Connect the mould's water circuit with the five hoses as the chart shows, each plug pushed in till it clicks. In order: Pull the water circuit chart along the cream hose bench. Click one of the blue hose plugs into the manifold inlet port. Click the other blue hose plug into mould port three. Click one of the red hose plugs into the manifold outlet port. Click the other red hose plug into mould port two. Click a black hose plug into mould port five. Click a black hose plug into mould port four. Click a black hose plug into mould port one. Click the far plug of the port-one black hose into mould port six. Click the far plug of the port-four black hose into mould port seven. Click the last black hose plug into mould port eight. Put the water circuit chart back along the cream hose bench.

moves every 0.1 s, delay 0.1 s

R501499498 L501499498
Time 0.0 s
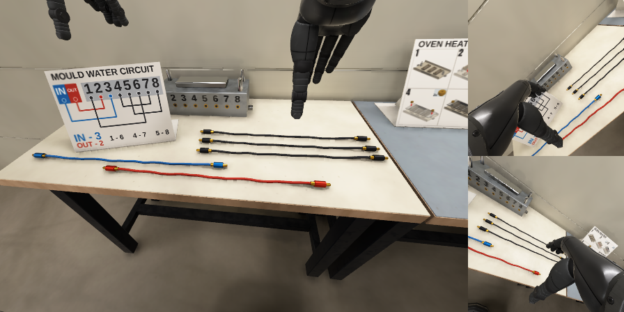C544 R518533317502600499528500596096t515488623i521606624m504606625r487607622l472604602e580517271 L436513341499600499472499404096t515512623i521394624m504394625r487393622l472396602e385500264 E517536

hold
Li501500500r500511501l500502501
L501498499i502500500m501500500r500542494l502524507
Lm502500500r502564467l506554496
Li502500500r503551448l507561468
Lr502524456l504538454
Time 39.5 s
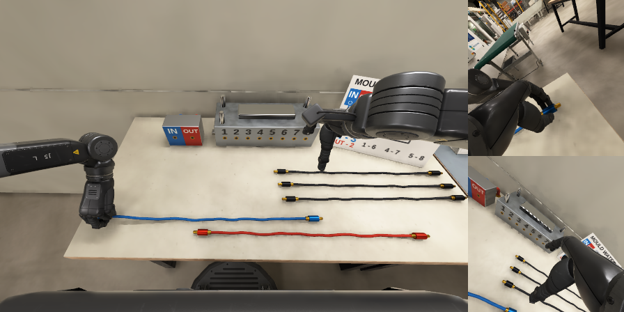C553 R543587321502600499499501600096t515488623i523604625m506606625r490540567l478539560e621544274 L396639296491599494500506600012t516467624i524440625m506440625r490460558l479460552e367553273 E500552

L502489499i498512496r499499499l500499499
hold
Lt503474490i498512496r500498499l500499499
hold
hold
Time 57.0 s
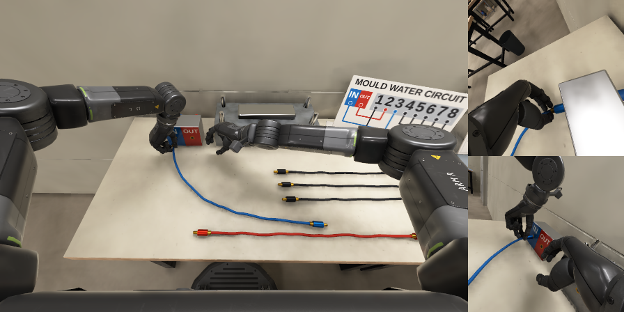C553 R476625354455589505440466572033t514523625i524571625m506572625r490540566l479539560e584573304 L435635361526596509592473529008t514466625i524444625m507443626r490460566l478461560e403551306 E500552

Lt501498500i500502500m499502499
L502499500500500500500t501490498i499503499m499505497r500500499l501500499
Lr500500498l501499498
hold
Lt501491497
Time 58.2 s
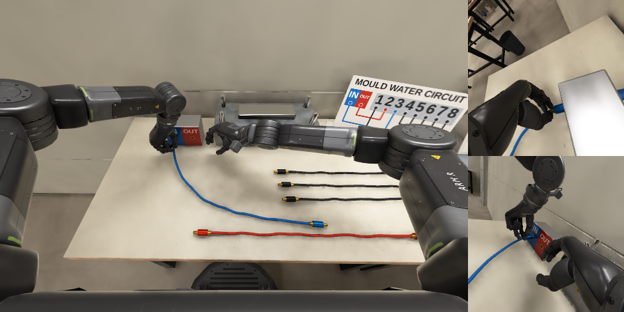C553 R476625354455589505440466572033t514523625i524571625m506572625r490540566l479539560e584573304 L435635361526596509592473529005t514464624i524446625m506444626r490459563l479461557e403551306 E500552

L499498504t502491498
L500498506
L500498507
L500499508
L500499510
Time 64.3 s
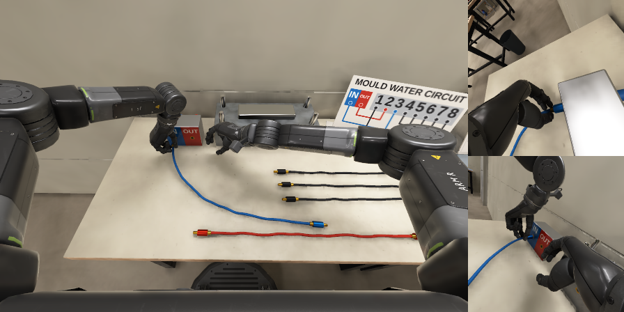C553 R476625354455589505440466572033t514523625i524571625m506572625r490540566l479539560e584573304 L435635361526596509591473530009t515465625i524443626m507440626r490460566l479461559e403552306 E500552

Li500501499m500507499
Lm499507499
Lm499507499
Lt502487497i499508498m499506497
Lt504471489i497516495m499513492r500499498l500500498
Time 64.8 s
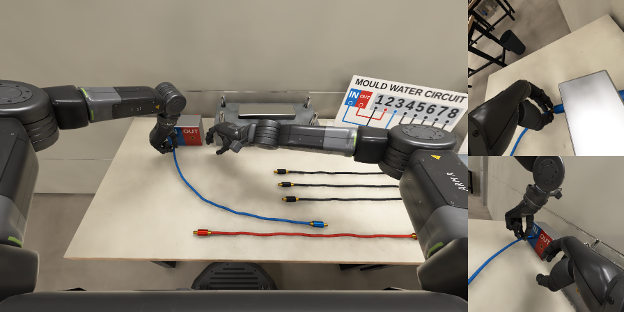C553 R476625354455589505440466572033t514523625i524571625m506572625r490540566l479539560e584573304 L435635361525596509591473530007t514466625i524444625m506445627r490460566l479461559e403552306 E500552

Lt506459478i495522490m498519487r500500497
Lt507457475i494522489m498522486l501500497
Lt506459478i494521490m498520488r500500497
Lt505464482i495519491m498518490r500500497l501499498
Lt505469486i496517493m499516492r500500497l500500498
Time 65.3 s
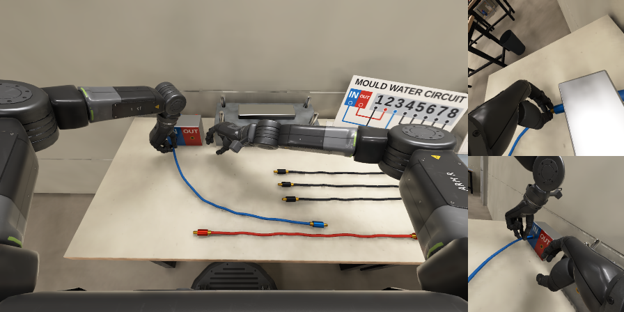C553 R476625354455589505440466572033t514523625i524571625m506572625r490540566l479539560e584573304 L435635361525596509591473530003t514464624i524446626m506445626r490460562l479461556e403552306 E500552

L501499501t504473489i496514494m499514493r500500497l500500498
L500499502t503478492i497512495m499511494r500499498l500499498
L500499503t503484495i499509497m500509496l500499500
L500499505t503490497i500506498m501506497r499499501
L500499507r499500502l500501502
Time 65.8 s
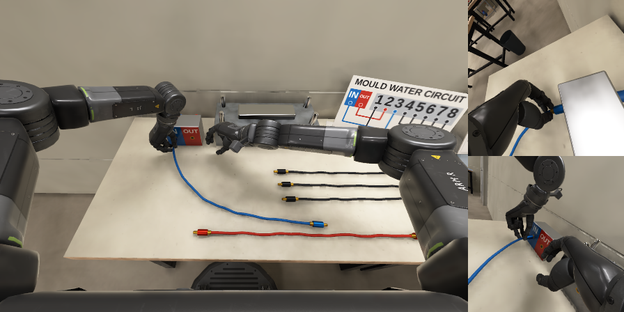C553 R476625354455589505440466572033t514523625i524571625m506572625r490540566l479539560e584573305 L435635362525596509591473530004t513465625i524447626m506444626r491459559l479459554e403552307 E500552

L501499509t503489497r500500503l500501502
L501498511
L501498511t505487497i498506498m499507497
L500498511
Lt505486496i498508497m499508496
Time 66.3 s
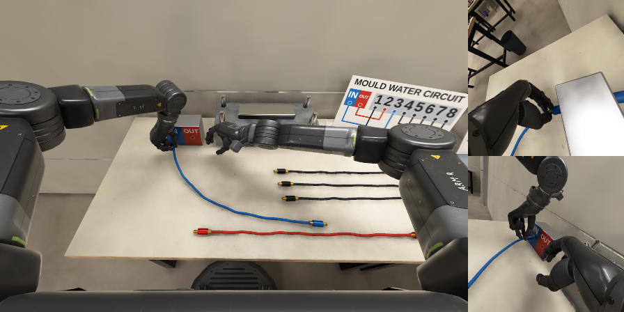C553 R476625354455589505440466572033t514523625i524571625m506572625r490540566l479539560e584573306 L435635364525596507591474531004t511464625i524447626m506444626r490459562l478460556e405553309 E500552

Lt506485495m500509496
Lt506484495i499509497r500500499
Lt506483494i499510496m500510495
Lt506481494m499511495
hold
L500498509t506479493i497511496l500499499
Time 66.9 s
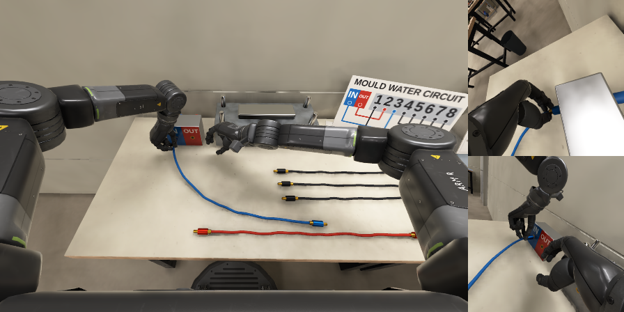C553 R476625354455589505440466572033t514523625i524571625m506572625r490540566l479539560e584573306 L434635364525596507591474531004t510464625i524447626m506444626r490459561l478460556e405553309 E500552

Lt507478492m499512494r499499499
L499498509t507477491i497512495
L499498508t507476491i497513495m500514493
L499498508t507475490m500514493r500500499l501500499
Lt507474490
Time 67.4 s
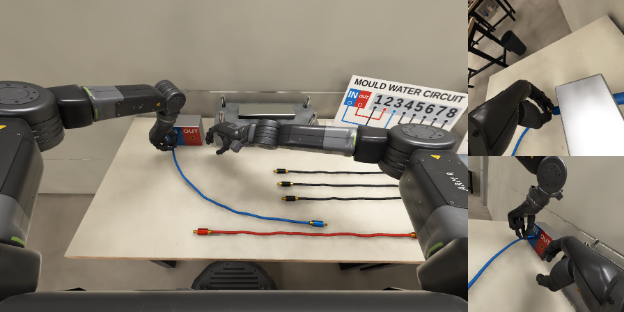C553 R476625354455589505440466572033t514523625i524571625m506572625r490540566l479539560e584573306 L434635364526596507591473531003t511464625i524448626m507444626r490459561l478459555e404553308 E500552

Lt507472489i496514494m498515493
Lt507471488m498516492
Lt507470487i495515493r500499499
Lt508469486i495515493m499517491l500500499
Lt509468486i496516493
Lt510467486r500500499
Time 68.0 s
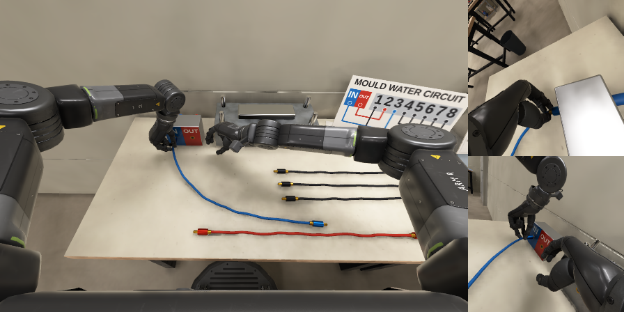C553 R476625354455589505440466572033t514523625i524571625m506572625r490540566l479539560e584573305 L434635364526596508591473531003t508464624i522448626m502444626r490458559l479459554e404553308 E500552

Lt511466485i496516493m505517491
Lt512465484i497517492
L502498507t511464483m504518490
L503498506t510463482m502519489r500499499l500499499
L503498505t510466484i497515493m501518490
